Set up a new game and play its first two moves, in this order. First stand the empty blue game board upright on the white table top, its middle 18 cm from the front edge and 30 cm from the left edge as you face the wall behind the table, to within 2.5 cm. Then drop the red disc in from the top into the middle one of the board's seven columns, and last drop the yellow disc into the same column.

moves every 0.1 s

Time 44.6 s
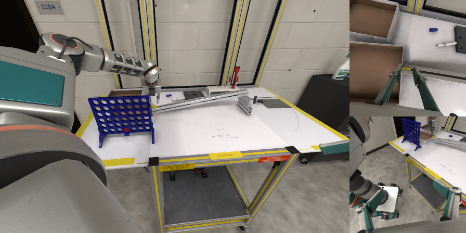C534 R577564289435566537543492590144e641575204 L466603450494586550600502508035e419519357

hold
L500500500
hold
L500501501
L500505502
L500510504
L499514506499499500500
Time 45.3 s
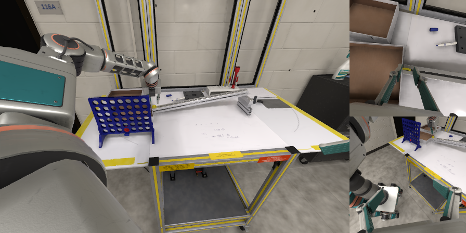C534 R577564289435566537543492590144e641575204 L466604451494586550600502508035e420520357

L499517507
L499515507
L499513505
L499508504
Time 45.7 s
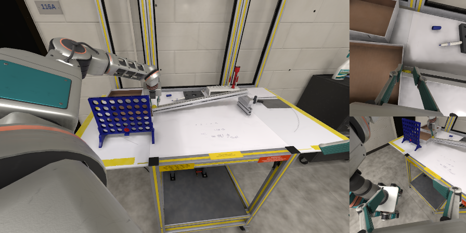C534 R577564289435566537543492590144e641575204 L466609453493587549600503509035e422523359

L499506502
L500502501
hold
L500501500500500500483
hold
